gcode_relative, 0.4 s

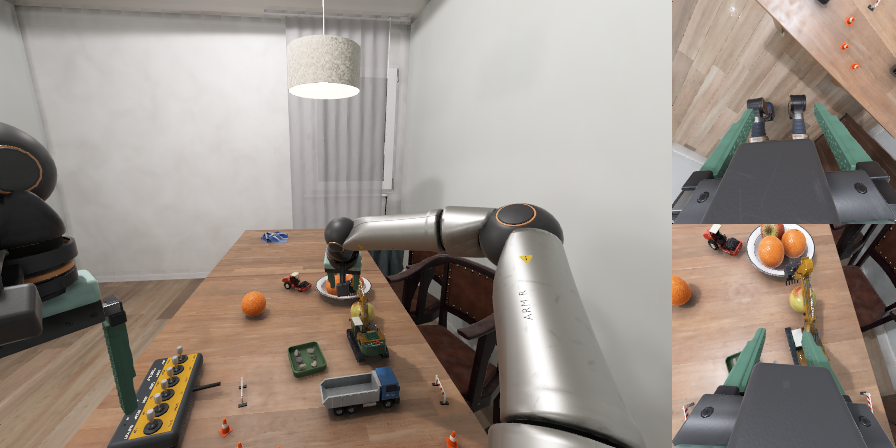R 495 -594 953, 36 -52 -77, -84 -54 -3, 48. L 405 -71 1037, 0 0 -100, 0 -100 0, 80. Camera 99 -72 1273, 61 -75 -24, -78 -63 0

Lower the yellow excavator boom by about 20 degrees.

T1 G91 G1 X-20.7 Y-28.3 Z-10.1 A-6.9 B-3.8 C9.5 S48.0
